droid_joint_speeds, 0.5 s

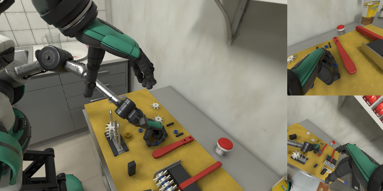R joints 17 130 37 92 -55 89 -155, 394 -302 434, 0 0 -100, 100 0 0, 96, tips 15 -12 123, 21 106 124, 4 106 125, -13 107 122, -28 104 102. L joints 128 -20 -132 62 104 -35 92, 577 -244 52, 0 -37 -93, -100 0 0, 6, tips 18 -31 106, 18 -60 108, 6 -44 74, -10 -40 66, -21 -39 59. Torso joints 214. Base. Camera 299 -564 613, 42 69 -59, 87 -49 6

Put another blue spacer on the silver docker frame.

[0.00, 0.00, 0.00, 0.00, 0.00, 0.00, 0.00, 0.00, 0.000, 0.000, 0.000, 0.000, 0.000, 0.000, 0.000, 0.000, 0.000, 0.000, 0.000, 0.000, 0.000, 0.000, 0.000, 0.00, 0.17, 0.30, 0.09, -0.21, -0.22, -0.02, 1.00, -0.001, -0.003, -0.001, 0.001, 0.006, -0.002, 0.000, 0.000, -0.008, -0.001, 0.000, -0.009, 0.002, -0.001, -0.005, 0.000, 0.000, 0.000, 0.000]
